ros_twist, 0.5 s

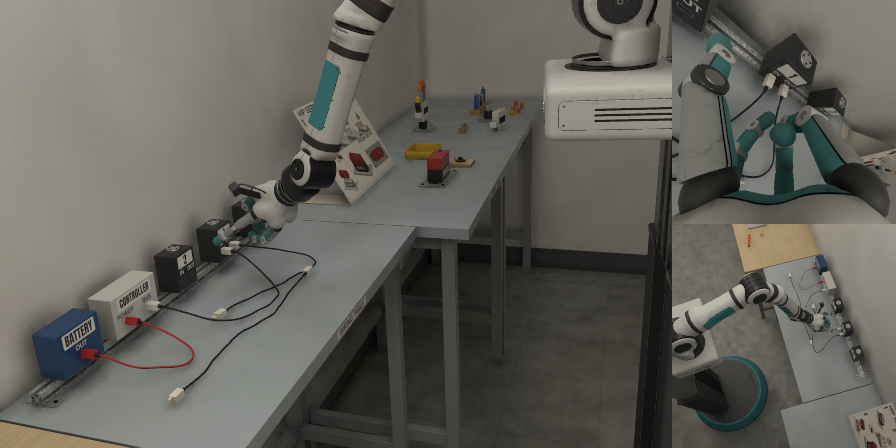R 765 -48 113, 72 -36 -59, -42 -91 4, 73, tips 0 -91 147, -13 4 122, 12 17 147, 13 -17 92, -19 -6 147. Base. Camera 178 1300 610, 27 -91 -33, -96 -26 -7

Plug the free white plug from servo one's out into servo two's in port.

twist: {linear: {x: -0.007, y: 0.088, z: -0.011}, angular: {x: 0.36, y: 0.51, z: 0.28}}
gripper: {position: 0.073}
thumb: {thumb_x: 0.000, thumb_y: 0.000, thumb_z: 0.000}
index: {index_x: 0.000, index_y: 0.000, index_z: 0.000}
middle: {middle_x: 0.000, middle_y: 0.000, middle_z: 0.000}
ring: {ring_x: 0.000, ring_y: 0.000, ring_z: 0.000}
little: {little_x: 0.000, little_y: 0.000, little_z: 0.000}
cmd_vel: {linear: {x: 0.000, y: 0.000}, angular: {z: 0.000}}
